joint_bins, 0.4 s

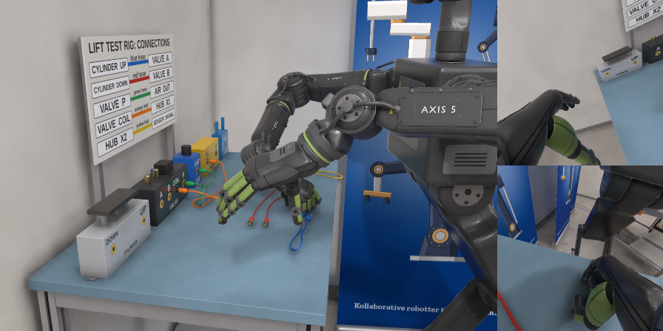R joints 85 31 -116 96 -62 89 85, 307 -184 1, -14 -38 -92, -94 33 1, 10, tips 17 29 106, 17 65 108, 6 43 74, -10 40 66, -21 39 60. L joints 15 101 -14 125 79 -42 45, 433 341 204, 14 -21 -97, -99 0 -14, 96, tips 15 12 123, 21 -106 124, 4 -106 125, -13 -107 122, -28 -104 102. Torso joints 444. Base. Camera 449 1017 487, 1 -96 -29, -100 -1 0

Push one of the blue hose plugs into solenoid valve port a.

135 123 134 135 136 131 141 26 128 128 128 128 128 128 128 128 128 127 128 128 128 128 128 130 130 125 128 129 130 128 255 128 128 128 128 128 128 128 128 128 128 128 128 128 128 128 128 128 128 128
